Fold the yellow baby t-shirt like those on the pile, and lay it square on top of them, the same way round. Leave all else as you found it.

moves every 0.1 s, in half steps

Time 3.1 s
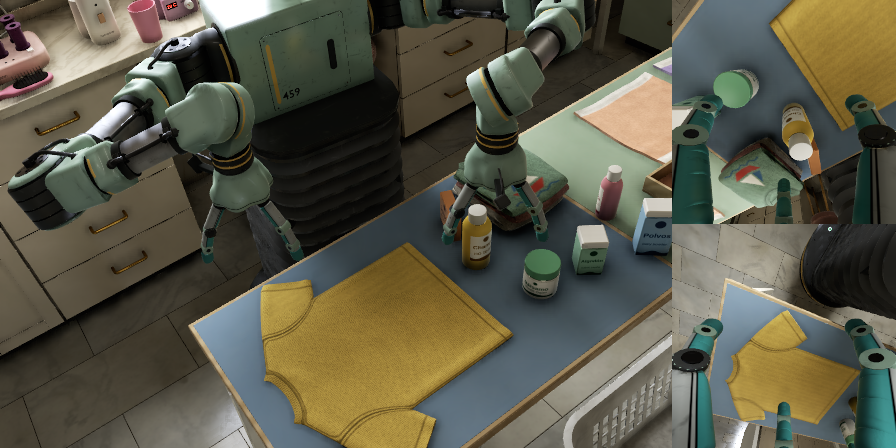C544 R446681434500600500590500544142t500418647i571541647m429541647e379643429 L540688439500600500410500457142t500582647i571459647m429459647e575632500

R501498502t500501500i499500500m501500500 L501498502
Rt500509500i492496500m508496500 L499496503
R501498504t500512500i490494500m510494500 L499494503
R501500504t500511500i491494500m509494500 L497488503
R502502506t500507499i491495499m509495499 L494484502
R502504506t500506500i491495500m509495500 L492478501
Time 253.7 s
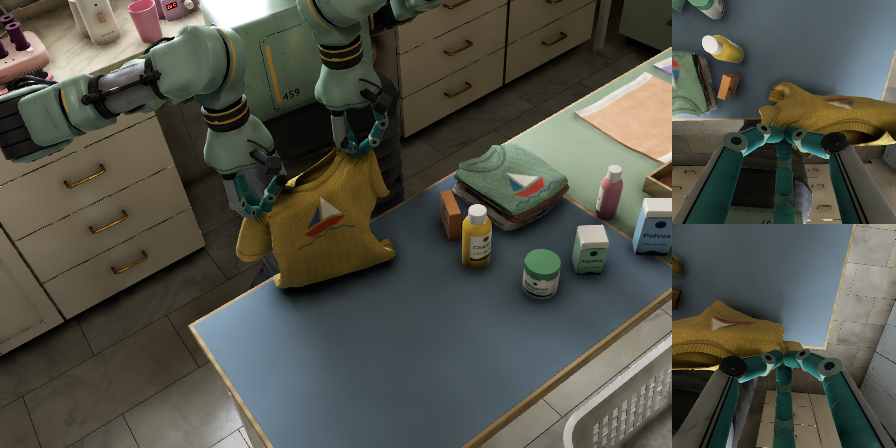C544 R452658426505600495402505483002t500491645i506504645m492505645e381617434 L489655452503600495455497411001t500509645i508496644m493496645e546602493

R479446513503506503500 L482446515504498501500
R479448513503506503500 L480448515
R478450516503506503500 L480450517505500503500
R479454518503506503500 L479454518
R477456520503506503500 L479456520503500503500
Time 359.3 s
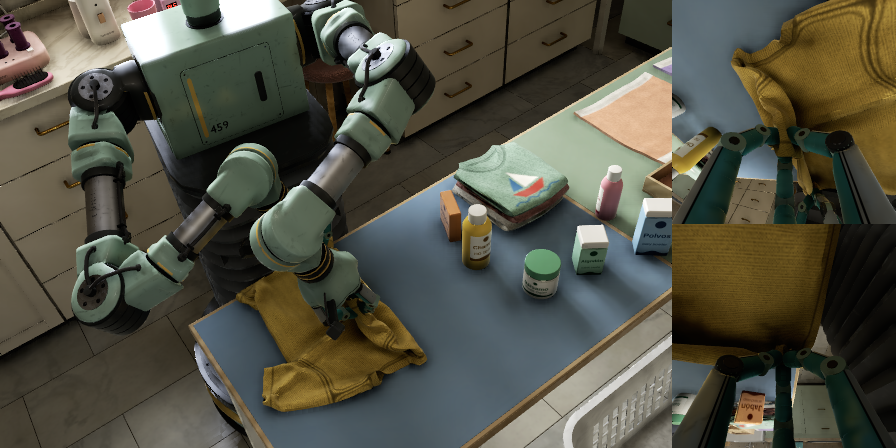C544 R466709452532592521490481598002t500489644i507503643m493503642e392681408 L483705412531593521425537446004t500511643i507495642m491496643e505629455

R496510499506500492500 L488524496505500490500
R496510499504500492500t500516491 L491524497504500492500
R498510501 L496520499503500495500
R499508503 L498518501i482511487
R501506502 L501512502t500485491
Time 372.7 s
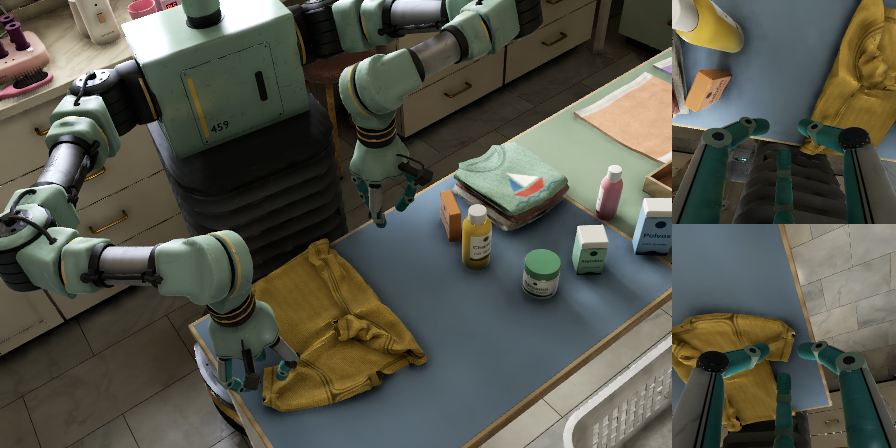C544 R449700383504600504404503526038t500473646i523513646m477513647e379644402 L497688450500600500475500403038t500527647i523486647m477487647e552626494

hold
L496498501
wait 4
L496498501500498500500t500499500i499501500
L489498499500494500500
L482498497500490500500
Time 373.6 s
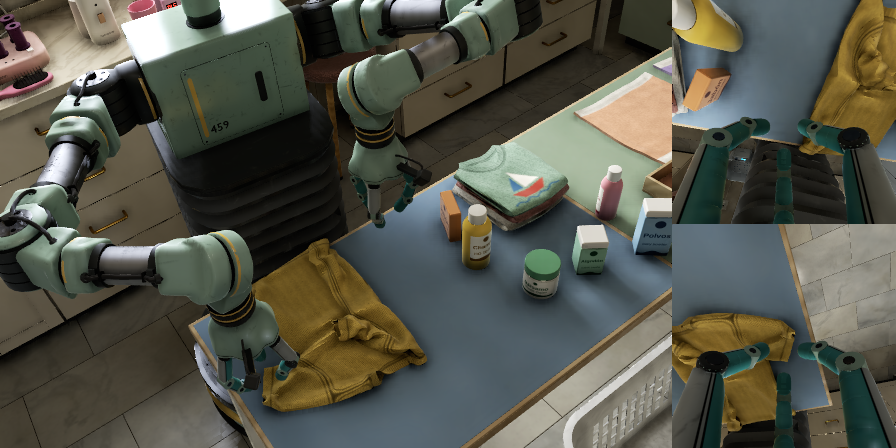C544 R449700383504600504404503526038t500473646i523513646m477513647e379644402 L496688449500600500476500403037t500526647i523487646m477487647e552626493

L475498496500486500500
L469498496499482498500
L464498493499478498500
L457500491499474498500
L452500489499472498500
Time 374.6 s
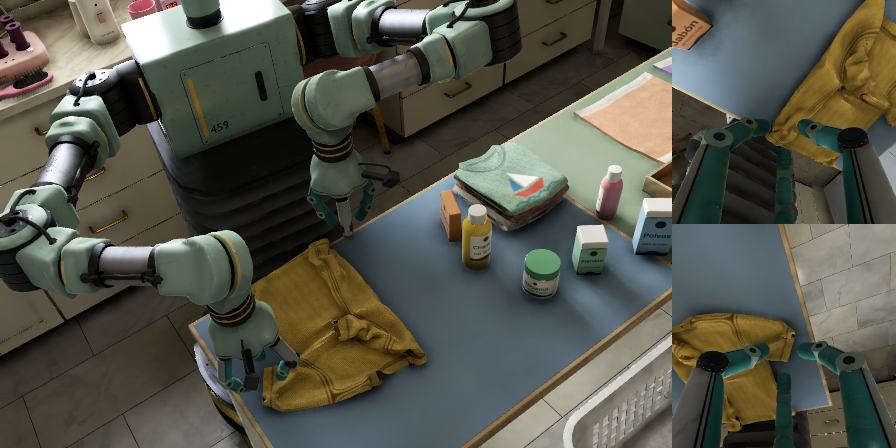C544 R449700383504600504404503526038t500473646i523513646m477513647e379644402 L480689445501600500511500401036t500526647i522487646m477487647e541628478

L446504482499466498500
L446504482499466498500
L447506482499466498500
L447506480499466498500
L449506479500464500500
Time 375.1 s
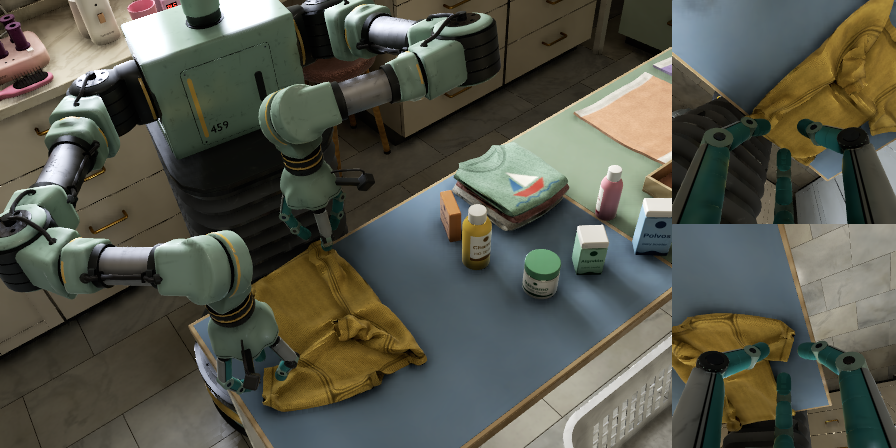C544 R449700383504600504404503526038t500473646i523513646m477513647e379644402 L470691441503600501534500406036t500526647i522487646m477487647e531629469

L446506478500464500500
R499498503i499500500m501499500 L446508478500466500500
R499500503t500504499i495497498m506497498 L446510476499466498500e449526462
R499504503t500501500i499500500m501500500 L446512476499466498500e446524463
R501510504 L446514476499466498500e446526465
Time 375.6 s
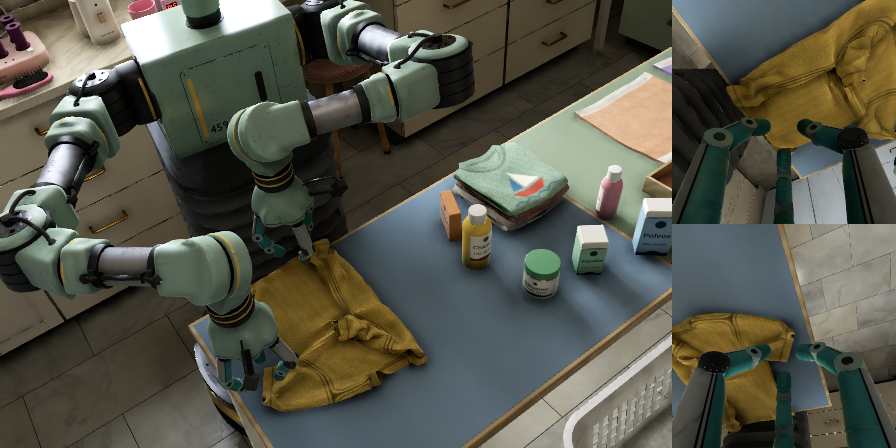C544 R448700383504600504404503526032t500475646i520512646m480512646e379644401 L459693435503600502556500417036t500526647i522487646m477487647e521633462

R501514504i502501501 L446516476497466499500
R501518504 L450518477497466499500
R501520504 L453518478497466499500
R501522504 L458520480499466498500
R501524504500500500500e506528498 L462522481500466500500
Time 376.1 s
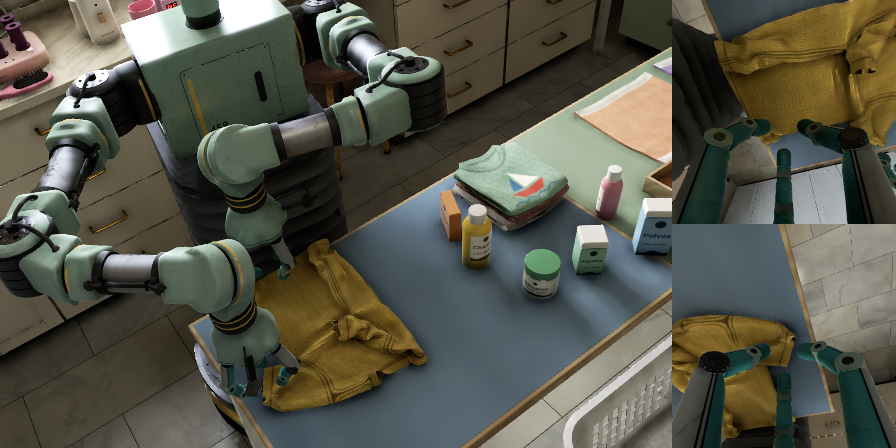C544 R448704383504600504404503526036t500474646i522513646m478513647e379647401 L449697430504600502574498433036t500526647i522487646m477487647e511637456

R501524504 L466526482499466498500
R501524504 L472532484500466500500
R503524501 L476540485499468498500
R503524503 L479546488497470499500
R503522503 L484550491
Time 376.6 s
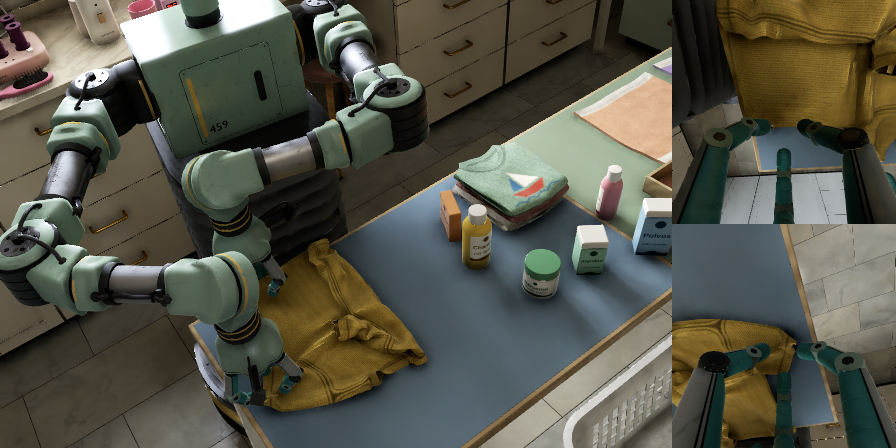C544 R449709383504600504404503526036t500474646i522513646m478513647e379651401 L443704426505600503587498451036t500526647i522487646m477487647e504643453

R501522504 L489550493498490501500
R501522504 L495546497
R501524504 L497542499
R501522504 L499536503
R501520504 L499530503
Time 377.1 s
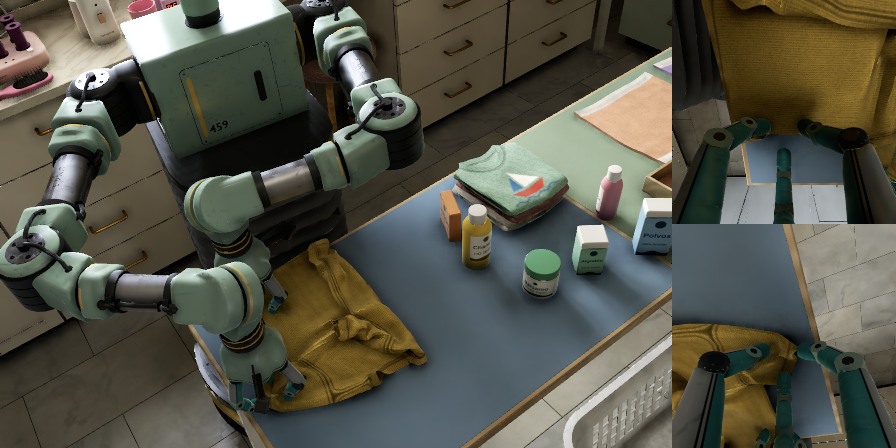C544 R449715383504600504404503526036t500474646i522513646m478513647e379655401 L441713425504600503589497455036t500526647i522487646m477487647e502650452

R501516502 L501522502
R501510502 L501516502
hold
hold
hold
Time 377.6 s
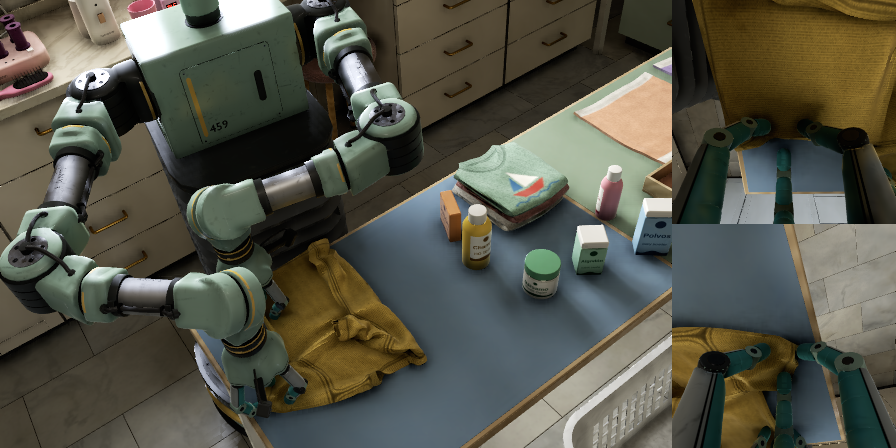C544 R449717383504600504404503526035t500474646i522513646m478513647e379656401 L441717425504600503589497455036t500526647i522487646m477487647e502652452

Rt500503499i496498499m505497498 Lt500496499i495503498m505503498
R501502504t500512496i486492494m515491493 L501502504t500488495i485509493m515509493
Rt500519492i477487488m524486487 Lt500481491i477513487m524514487
Rt500518492i479488488m521488488 L501500504t500483492i480512488m520512488
Rt500507497i491495496m508495496 Lt500493498i493504497m508504497
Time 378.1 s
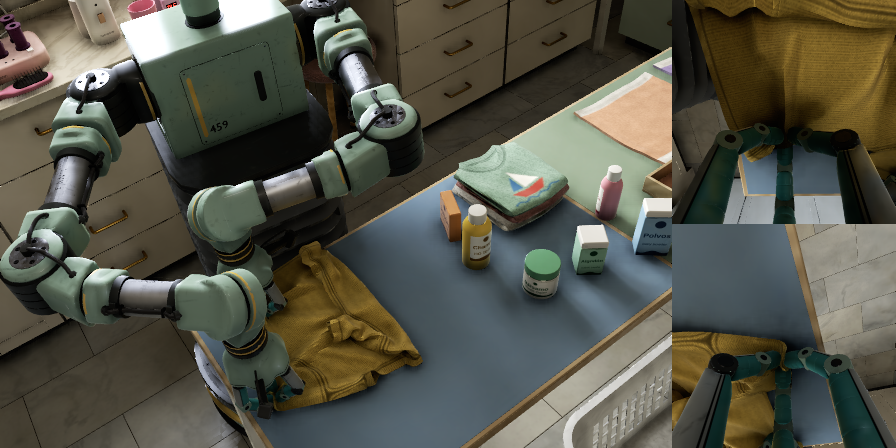C544 R449717383504600504404503526003t500488641i508503640m492503640e379656402 L441717425504600503589497455004t500512641i508496640m492496640e502653452

Rt500502500i495498499m505499499 Lt500498501i496501500m503501500
Rt500500501i498500501m501501501 Lt500499501i498500501m502500501
Rt500492504i507505505m493505505 L501498504t500497500i496502499m504501499
Rt500498502i500501502m499502502 L503498503i496502499m504501499
Rt500504499i494497497m506497498 Lt500496499i495503498m505502498
Rt500513494i484491490m516491491 Lt500492497i490505495m510505495
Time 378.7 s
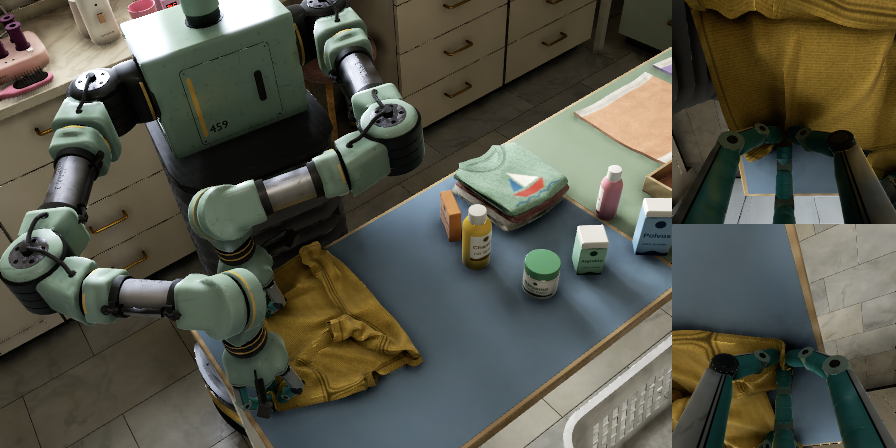C544 R449717383504600504404503526005t500487643i508504643m492504642e379656402 L441717425504600503589497455004t500511643i508495642m492496642e503652452

R501498504t500515492i482490487m518490488 L504500505t500490495i488507493m512506493
Rt500514493i482491488m518491488 Lt500486493i483509489m517509489
Rm518491488 Lt500486492i482510488m518510488
R503498503i482491488 Lt500486492
Rt500514492i481491487
Rm519490487 L503500503t500485492
R501498504
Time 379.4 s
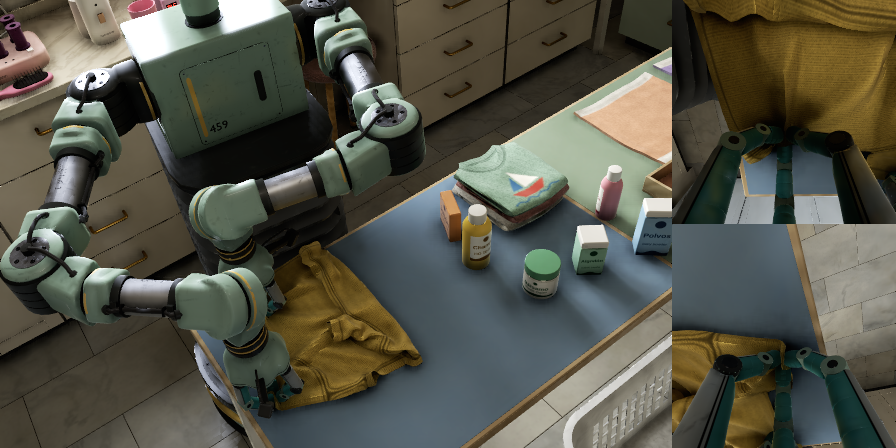C544 R449717384504600504404503526002t500489643i508503643m493503642e379656402 L442717425504600503589497455003t500510644i508496642m492496642e503652452

Ri481490487 L504500505i482510487
Li481511487m519510487
hold
hold
Rt500515492 Lt500485491
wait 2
Ri480490486
hold
R503498503
Rm520490486
hold
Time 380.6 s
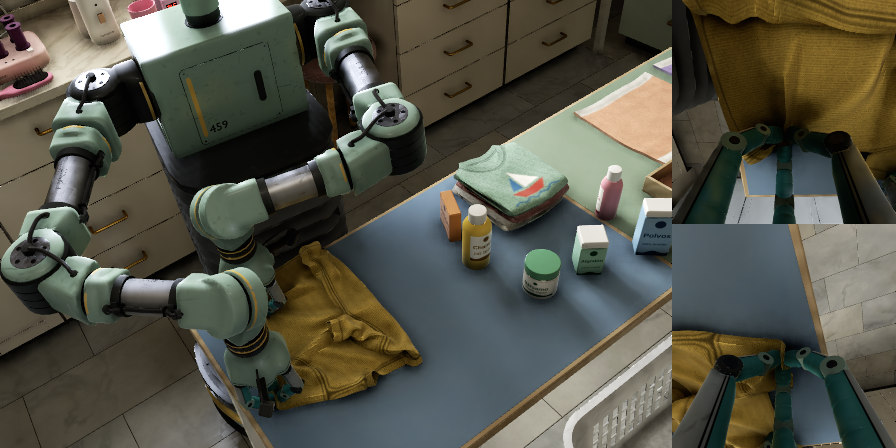C544 R450717384504600504404503526002t500489644i508503643m493503643e380656402 L442717426504600503589497455003t500510644i508496643m492496643e503652452

Rt500515491
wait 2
R501496502
R501494504 L503498503
R501488504 L503496503
R501484504 L503494503
R503478503 L503490503
R506474504 L503488503
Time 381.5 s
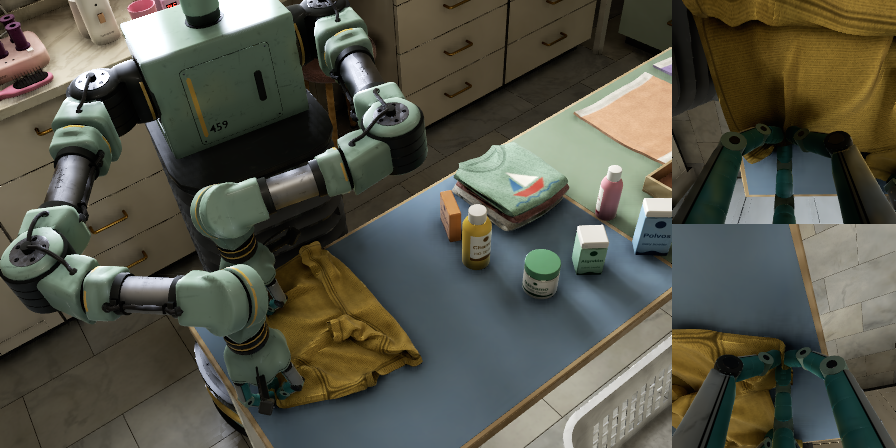C544 R450716384504600504404503526002t500489644i508503643m493503643e380655401 L442717426504600503589497455003t500510644i508496643m492496643e504652452

R509470508499500503500 L504484505499500503500
R511466509497500505500 L504482505497500503500
R515464512494500508500 L506480506496500506500
R517464513494500508500 L509480508494500508500
R523464518492500509500 L511480509493500511500
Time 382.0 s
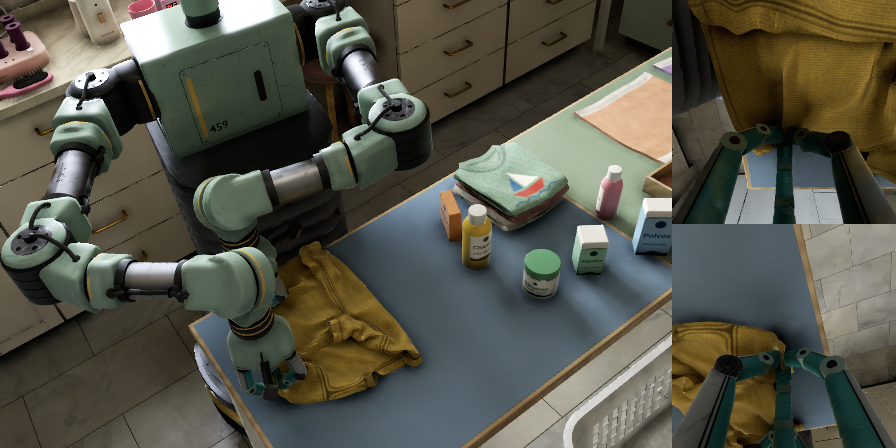C544 R452710385501600502404500526002t500489644i508503643m493503643e383650401 L443714426502600501589499455003t500510644i508496643m492496643e506651453

R525464517493500511500 L512482511493500511500
R528466520493500511500 L512482511493500511500
R530468521493500511500 L515482512493500511500
R533470523493500511500 L515484512493500511500
R535470522493500511500 L517486513493500511500
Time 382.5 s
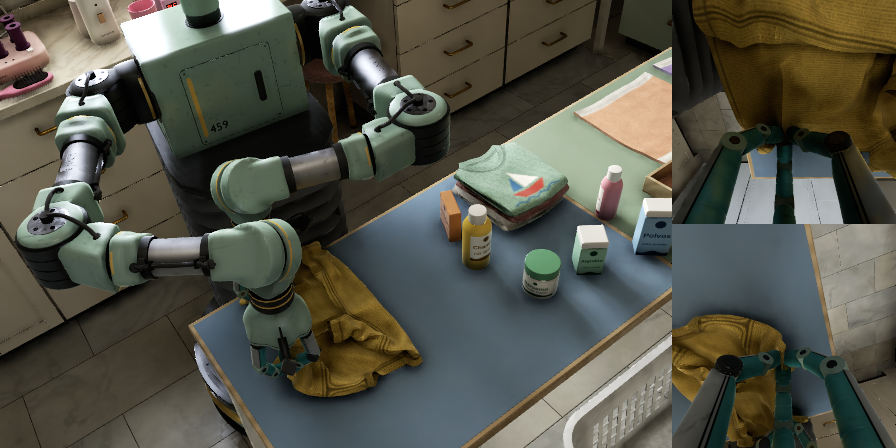C544 R457704388494600497404495527002t500489644i508503643m493503643e391644402 L445710428494600496589503455003t500510644i508496643m492496643e514652456

R535472524493500511500 L515486514493500511500
R536476526493500511500 L517486513493500511500
R539478527492500509500 L517488513493500511500
R539482527492500509500 L517490513493500511500
R541486527492500509500 L517492513493500511500
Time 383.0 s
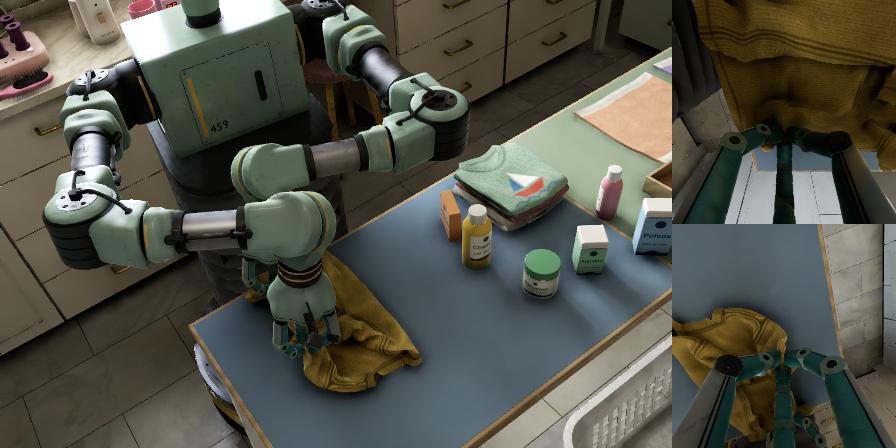C544 R464699393487599492404489527002t500489644i508503643m493503643e402639405 L448708430487599491589508455002t500510644i508496643m492496643e521654460

R541488527493500511500 L517494513493500511500
R539492527493500511500 L517494513495500510500
R538494525491500511500 L517496513493500511500
R536498526492500509500 L517496513493500511500
R534502525493500511500 L517500513492500509500
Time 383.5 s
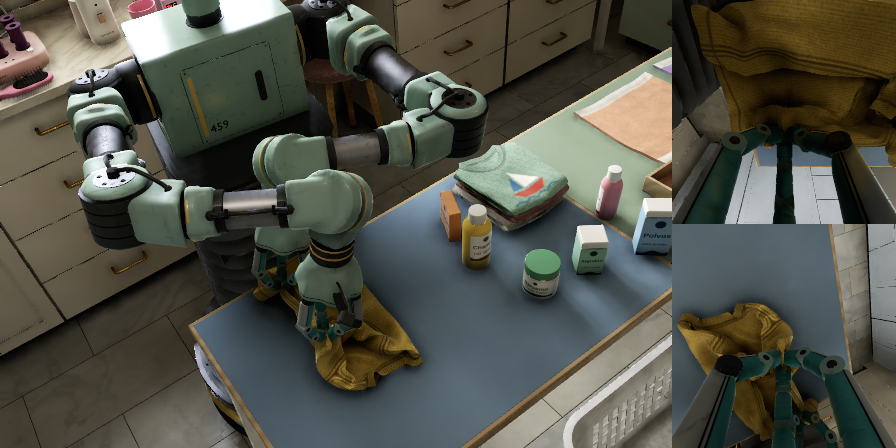C544 R472698398480597487405484528002t500489644i508503643m493503643e414636409 L452708432480597487588512455002t500510644i508496643m492496643e528657465

R533506523492500509500 L515500512492500509500
R532508521493498511500 L512502511492500509500
R530512520492500509500 L512504511493500511500
R525514519492500509500 L512506511495500510500
R523516518492500509500 L511508509495500510500
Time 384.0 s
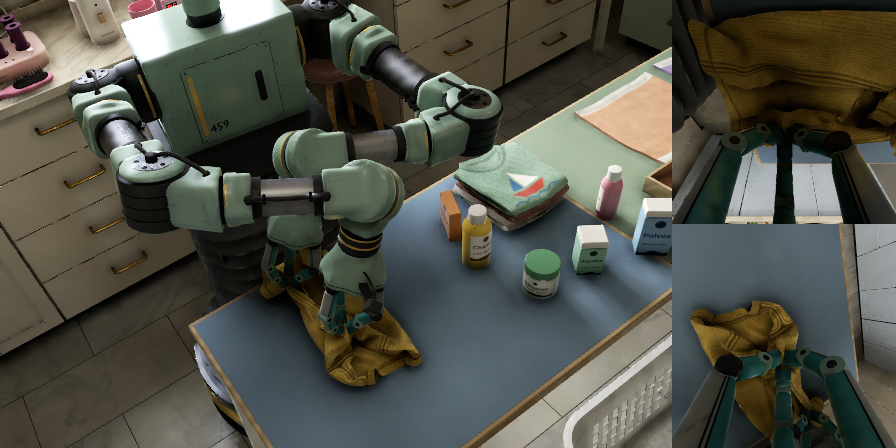C544 R478700401473595483406479528002t500489644i508503643m493503643e424636414 L454708434473595482587516454002t500510644i508496643m492496643e534662470

R520520516493500511500 L509508508493500511500
R517522513493500511500 L506510506493500511500
R514522510492500509500 L504510507492500509500
R509522509494500508500 L504510505494500508500
R506520506494500506500 L502508506496500506500
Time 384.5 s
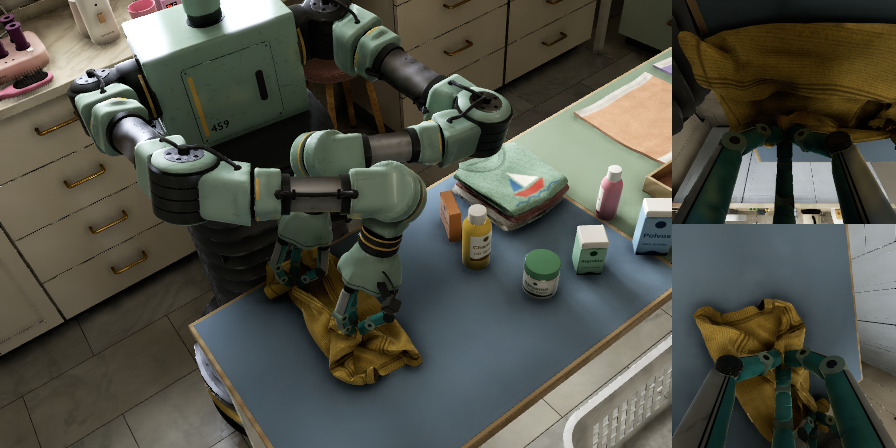C544 R482705404467592478408474530002t500489644i508503643m493503643e432638419 L456711435467592478586520453002t500510644i508496643m492496643e539667475

R502520506 L501508502497500505500
R501516504 L499506503
R499512503 L498506501
R498508501
Re504516501
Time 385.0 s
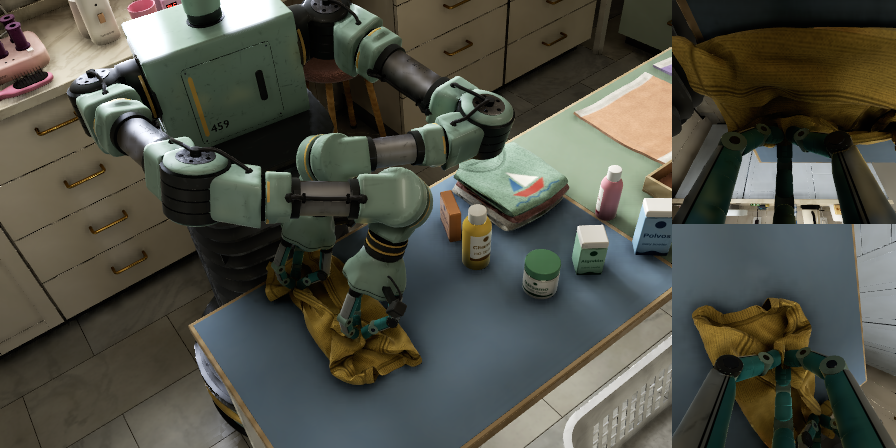C544 R483708404465591476409472530002t500489644i508503643m493503643e434640420 L456712435465591477586521453002t500510644i508496643m492496643e540669476

hold
hold
hold
hold
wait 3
R494498502
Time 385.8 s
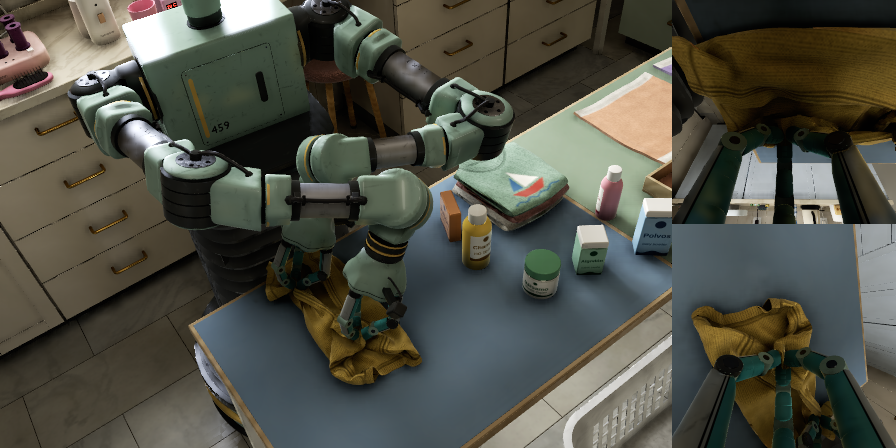C544 R483709404465591476409472530002t500489644i508503643m493503643e434642420 L456712435465591477586521453002t500510644i508496643m492496643e540670476

hold
hold
hold
hold
R494494500
R491490499
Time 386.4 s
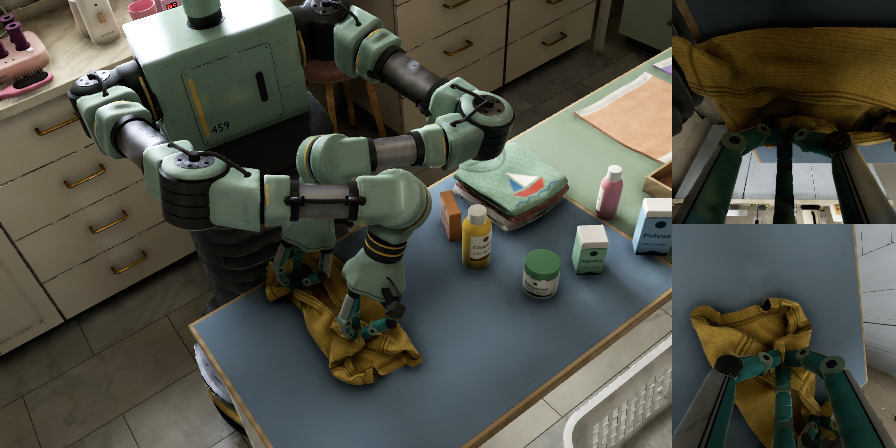C544 R482709404465591476409473530002t500489644i508503643m493503643e434642420 L456712435465591477586521453002t500510644i508496643m492496643e540670476

R489482497
R488476496
R488472496
R489470497
R489468499
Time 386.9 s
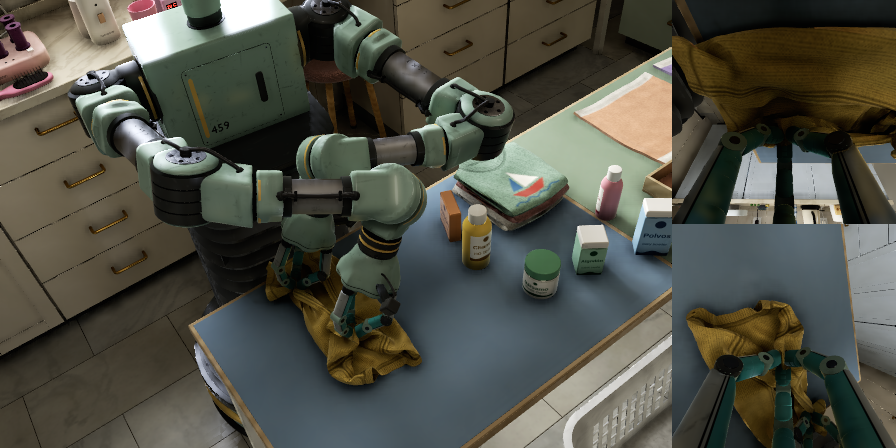C544 R481705403465591476409473530002t500489644i508503643m493503643e432638419 L456712435465591477586521453002t500510644i508496643m492496643e540670476

R489470499
R491472499
R494476500
R499480503
R502486506
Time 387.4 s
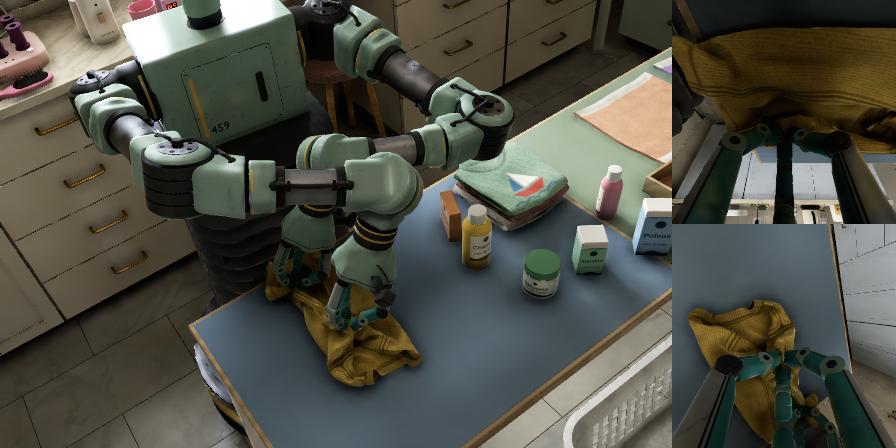C544 R480700403465591476409473530002t500489644i508503643m493503643e430635419 L456712435465591477586521453002t500510644i508496643m492496643e540670476

R510488511 L496498499
R516490516 L491498499
R522490520 L488498496
R522492522 L485498494
R522496520 L485498494
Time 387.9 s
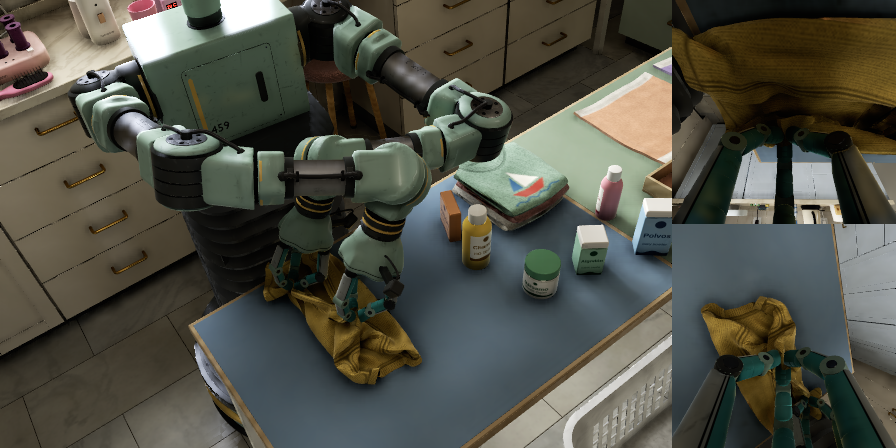C544 R483698405465591476409472530002t500489644i508503643m493503643e434634421 L455713434465591477586521453002t500510644i508496643m492496643e539670475

R519500519 L487498494
R516506516 Lt500490495i487507492m513507492
R513510515 Lt500501500i500500499m501500500
R511514515 L496496501t500510502i510494503m491494503
R511518515 L499494503t500510503i510494504
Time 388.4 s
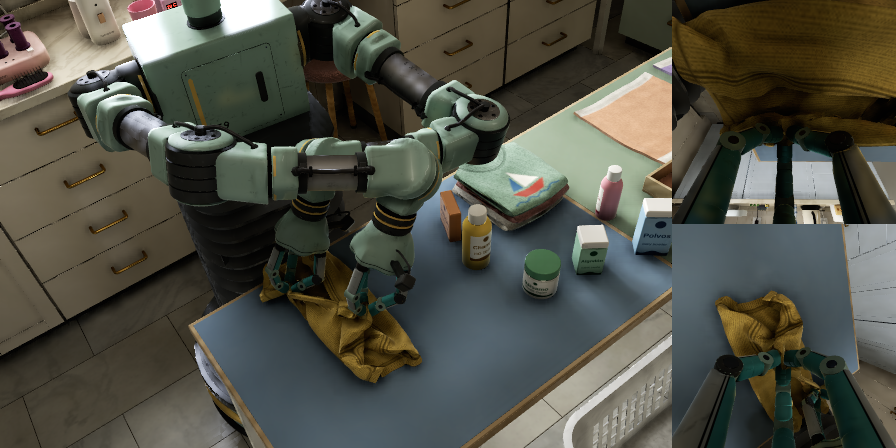C544 R487700409465591476409472530002t500489644i508503643m493503643e438635424 L454713433465591477586521453008t500513645i510495643m490495644e538670474

R511522513 Lt500515502i513492503m486491503
R508524512 L499492503t500506501i506496502m494496502
R508524510 L499492503t500507500i507496501m493496501
R505522509 L499492503t500503500i504498500
R502518506 L499490503
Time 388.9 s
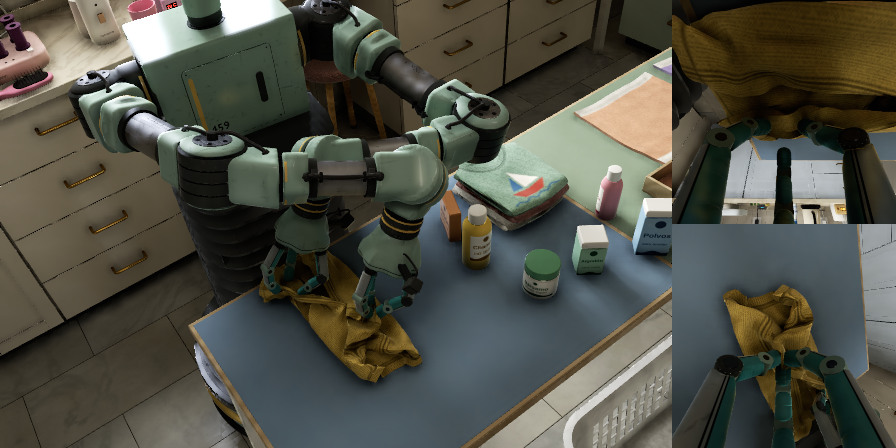C544 R489705411465591476409473530002t500489644i508503643m493503643e440639426 L454712434465591477586521453037t500527647i523487647m477487647e538669474

R499514504 L501490502
L499488503
L499486503
L498480501
L498474501
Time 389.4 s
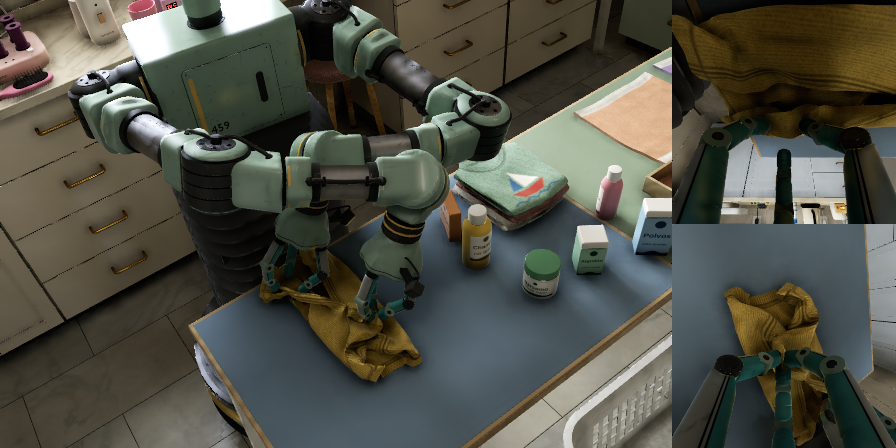C544 R490707411465591476409473530002t500489644i508503643m493503643e441640426 L454709434465591477586521453039t500528647i524486647m476486647e538668474

L496470501501500497500
L496468501503500495500
L496466501505500490500
L496468499508500487500
L496468501509500484500
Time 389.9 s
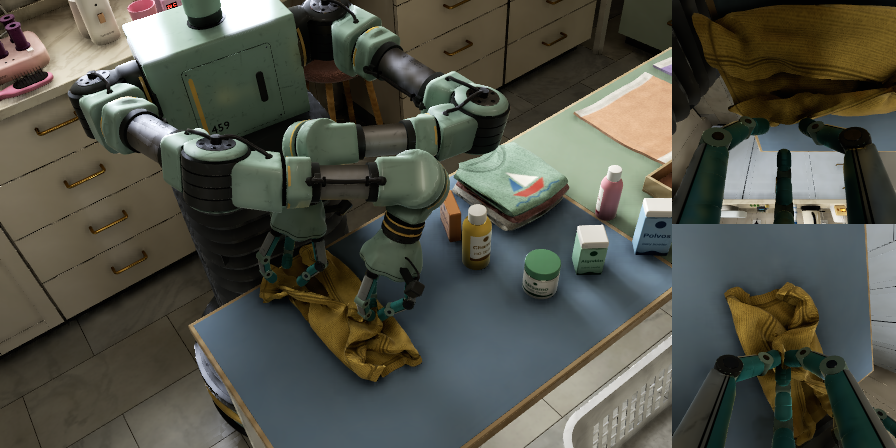C544 R490707411465591476409473530002t500489644i508503643m493503643e441640426 L454704434468592479586519453039t500528647i524486647m476486647e536661471

L495470504511500484500
L495470510511500484500
L494472513509500484500
L493474517509500484500
L492474522509500484500
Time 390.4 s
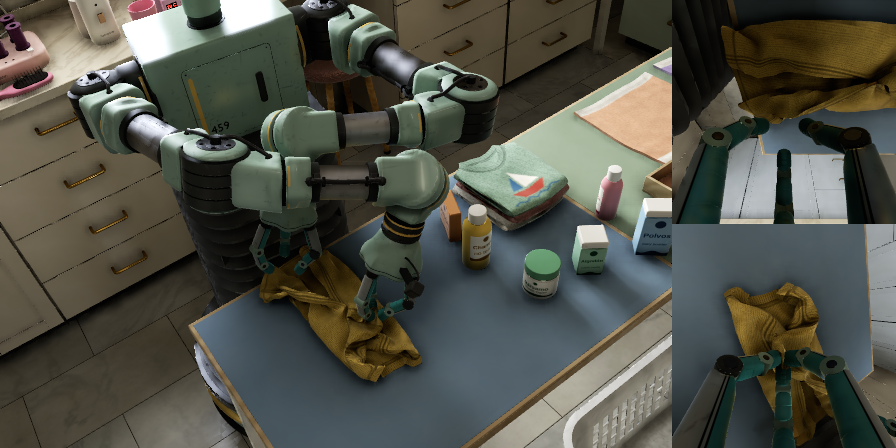C544 R489707411465591476409473530002t500489644i508503643m493503643e441640426 L454698435479597486588513454040t500528647i524486647m476486647e531652466

L492476526511500484500
L493476530511500484500
L491480530509500484500
L493482530508500487500
L492486526507500489500
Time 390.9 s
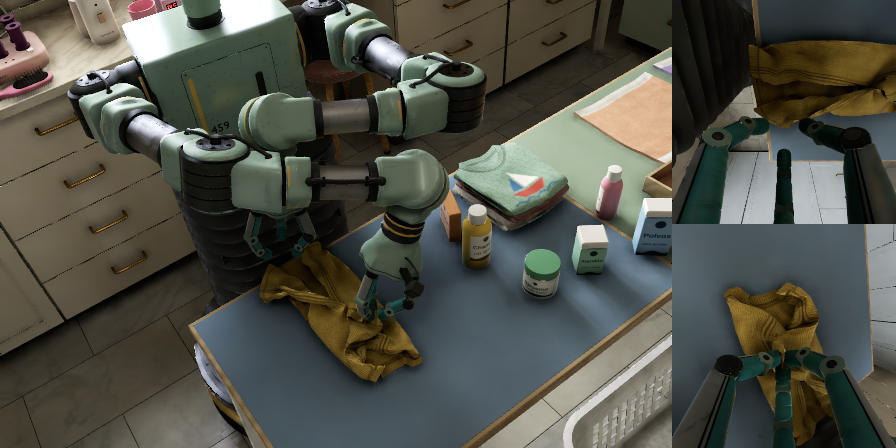C544 R489707411465591476409473530002t500489644i508503643m493503643e441640426 L453694441489599493589506455040t500528647i524486647m476486647e526644463

L494488519506500492500
hold
L496496508
hold
hold
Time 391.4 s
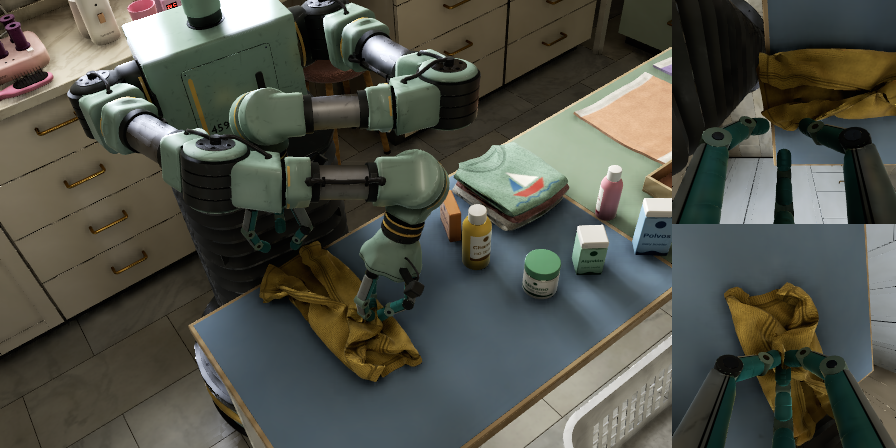C544 R489707411465591476409473530002t500489644i508503643m493503643e441640426 L453693443493600495589504455040t500528647i524486647m476486647e524642462

hold
R496494501502500499500
R496492499
R493486498503500497500
R491480497503500495500
R488474496504500492500
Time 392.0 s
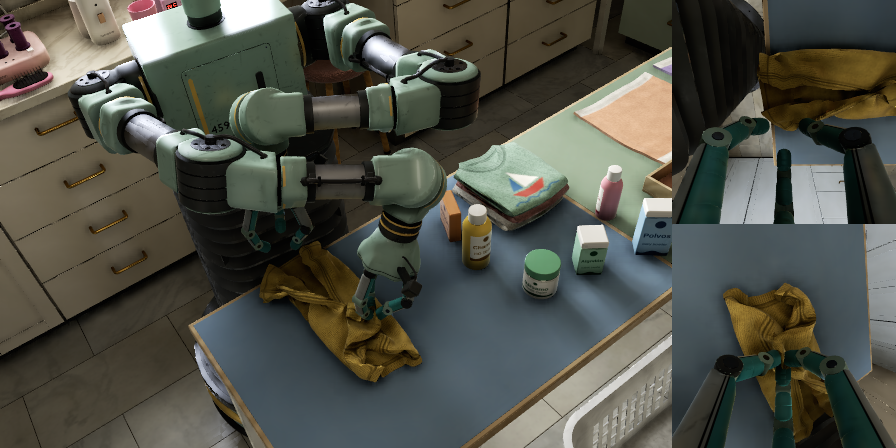C544 R489705411466592478408474530002t500489644i508503643m493503643e439639425 L453693443493600495589505455040t500528647i524486647m476486647e524642462

R485472492505500490500
R484470491507500489500
R482470489507500489500
R482468489509500489500e461498473
R479470488509500489500e457498472
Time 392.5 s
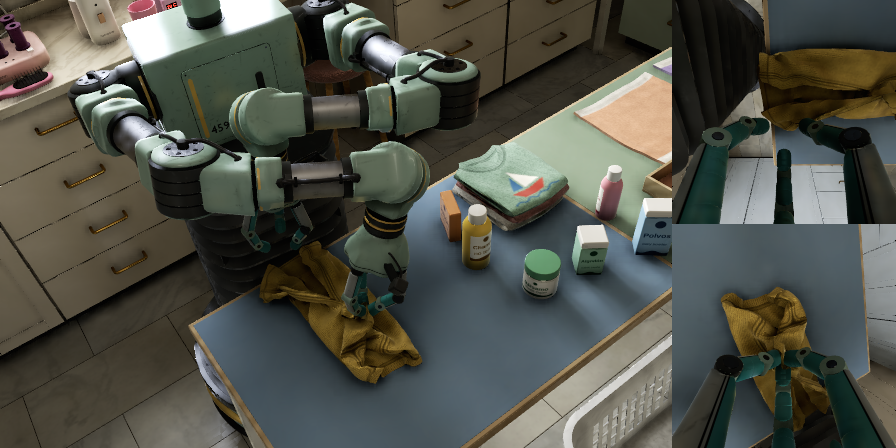C544 R486699408473595482406479528002t500489644i508503643m493503643e432636420 L453693443493600495589505455040t500528647i524486647m476486647e524642462

R478470486509500489500
R476472485507500489500
R476472485506500487500
R473472484506500487500
R473474482508500487500
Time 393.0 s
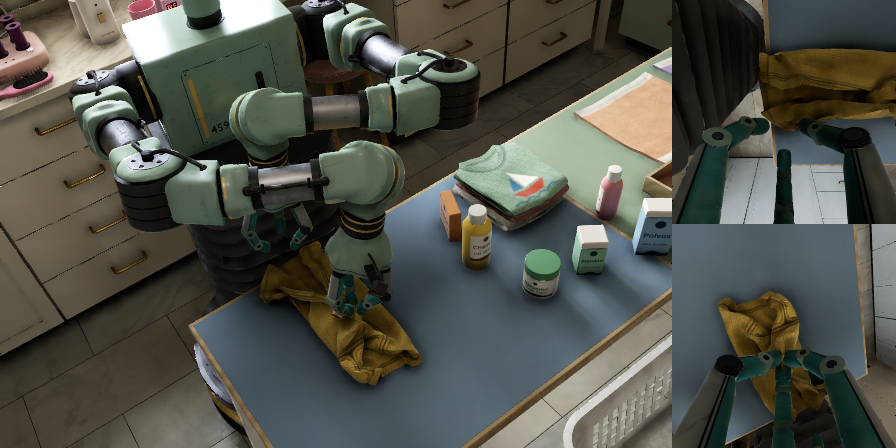C544 R482694405481597487405486527002t500489644i508503643m493503643e423635414 L453693443493600495589505455040t500528647i524486647m476486647e524642462

R473474482509500489500
R473476482509500489500
R473478482507500489500
R470482480507500489500
R470484480509500489500
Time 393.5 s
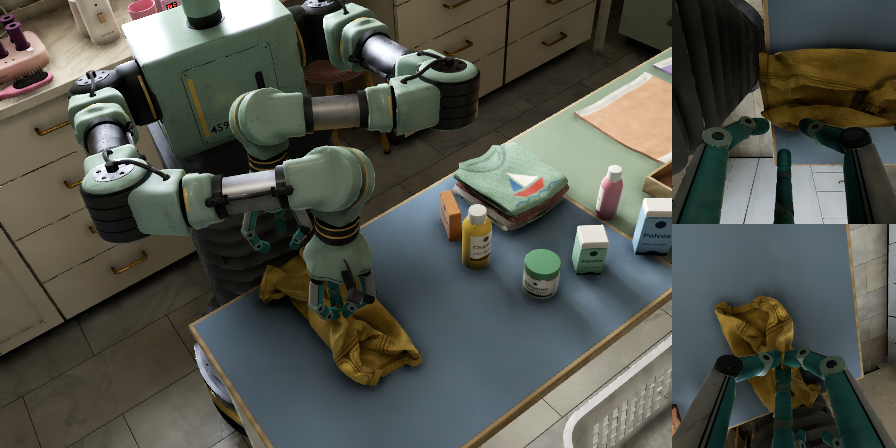C544 R477691401489599493404492527002t500489644i507503643m493503643e414634410 L452693443493600495589505455040t500528647i524486647m476486647e524642462

R470488480509500489500
R470490480508500487500
R470490480506500487500
R469490483506500487500
R470492480507500489500
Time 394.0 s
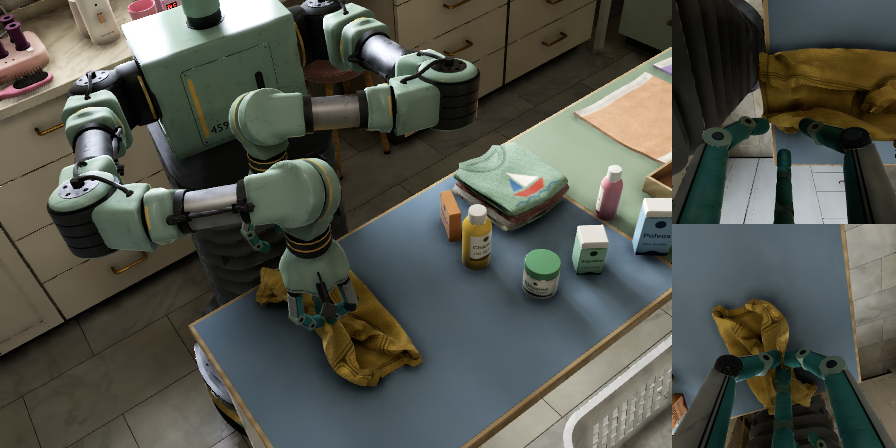C544 R471689397498600498404498526002t500489644i507503643m493503643e404636406 L452693443493600495589505455040t500528647i524486647m476486647e524642462

R468492481509500489500
R470494480507500489500
R471494482507500489500
R476496485506500492500
R478496486506500492500
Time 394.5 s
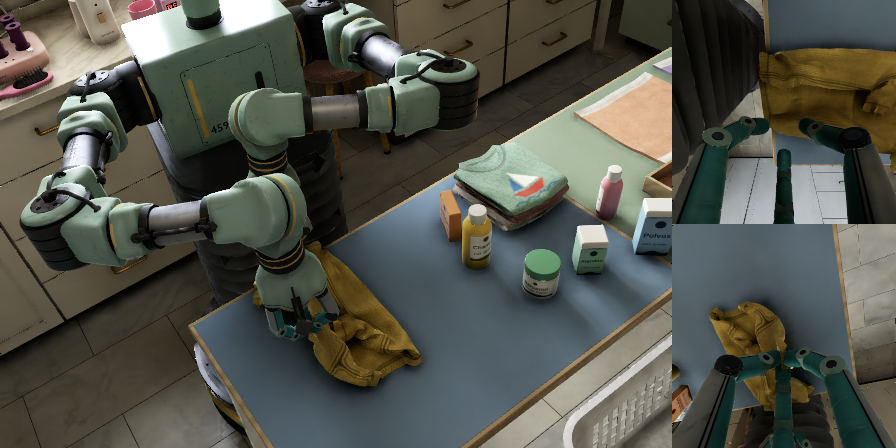C544 R466688393505600503404504526002t500489644i507503643m493503643e395638404 L452693443493600495589504455040t500528647i524486647m476486647e524642462

R484498491
R487496494503500495500
hold
hold
R499498503
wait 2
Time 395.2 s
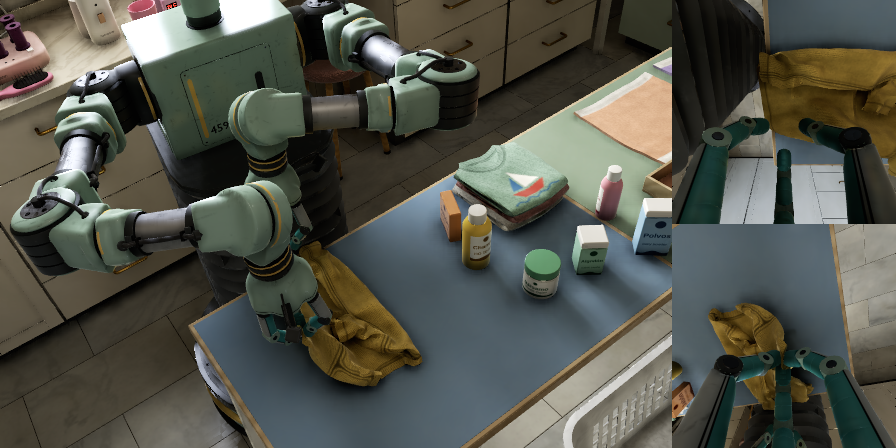C544 R464688391508600505404506526002t500489644i507503643m493503643e391639403 L452693443493600495589504455040t500528647i524486647m476486647e524642462

hold
hold
R501498504
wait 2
L496498499t500498499i498501499m502501499
L491498497t500493498i492505497m509505496
L482498491501502497500t500497500i497501500m504502500
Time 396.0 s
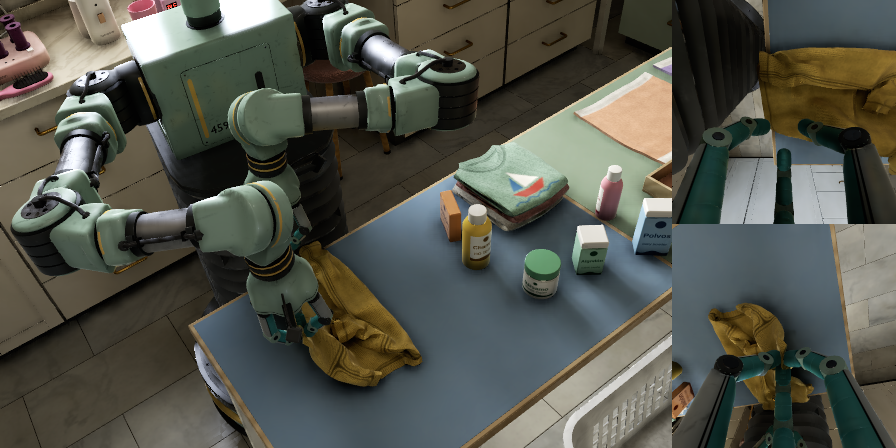C544 R464688392507600505404506527002t500489644i507503643m493503643e391639403 L452693443493600495589504455034t500525646i522488646m479488646e523642462

L476500485501504497500t500496499i495503498m506503498
L470502480501506497500t500489496i486508494m514508494
L465506478501506497500t500498500i498501500m502501500
R501496502 L463508479501506497500t500493498i492505497m508505497
L463510479501506496500t500506503i508495504m492495504
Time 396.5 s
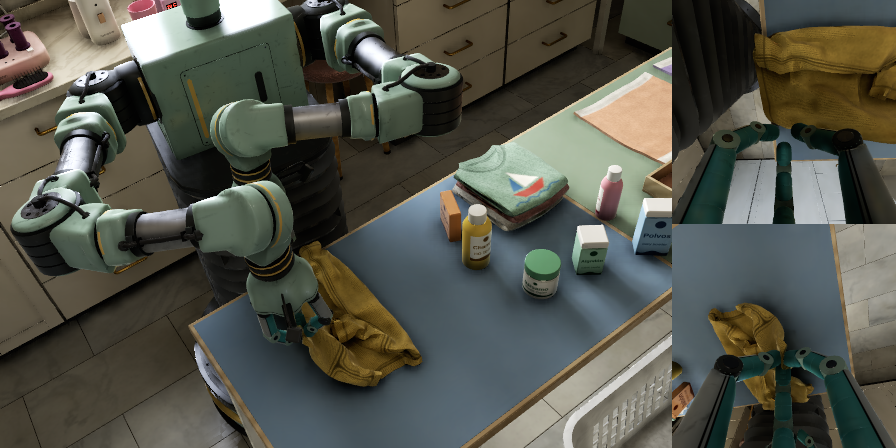C544 R464688392507600505404506526002t500489644i507503643m493503643e391639403 L446694439494600497588503453015t500518644i513493643m488493643e517641458

L466512480501506496500
L468514479501506496500
L473516482501506497500
L475518483501508497500
L478520484501508497500
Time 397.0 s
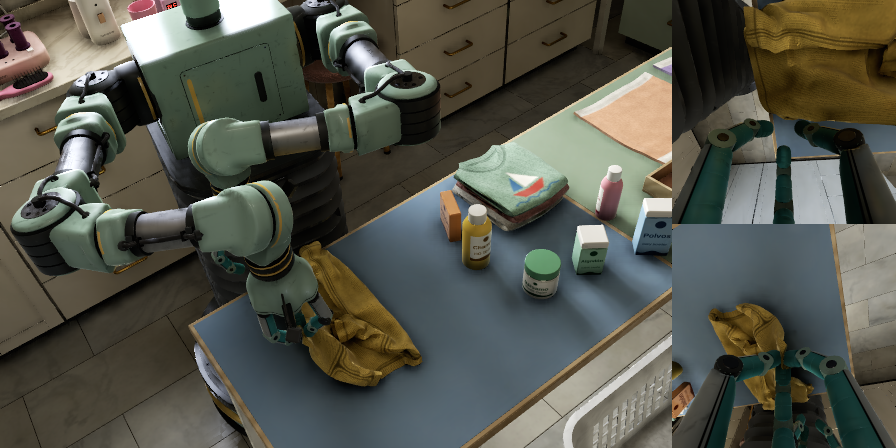C544 R464688391508600505404506526002t500489644i507503643m493503643e392639403 L440698434497600498586502449029t500523647i519489646m481489646e509641454

L480522485501508497500m499500500
L483526487501506497500
L484530489501506497500
L486536490501506497500
L487540492501504497500
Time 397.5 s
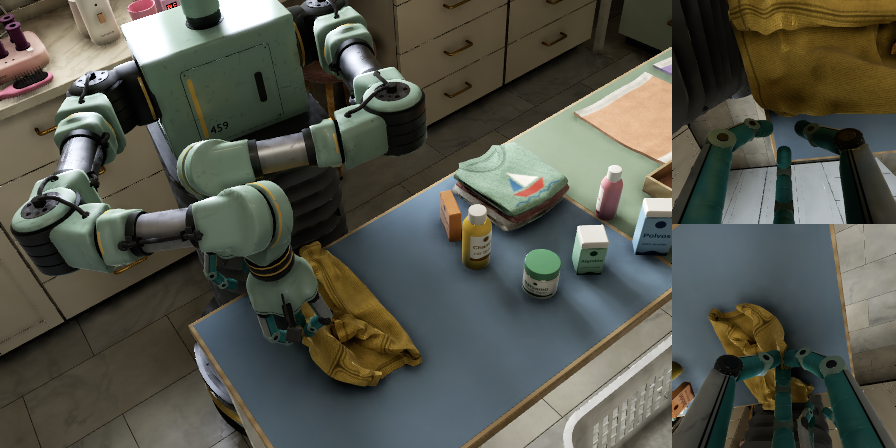C544 R464688391508600505404506526002t500489644i507503643m493503643e392639403 L436704431499600500583501445029t500523647i520489646m481489646e503644452

L492540494
L495540497
L500538500
L501538504
L503534503
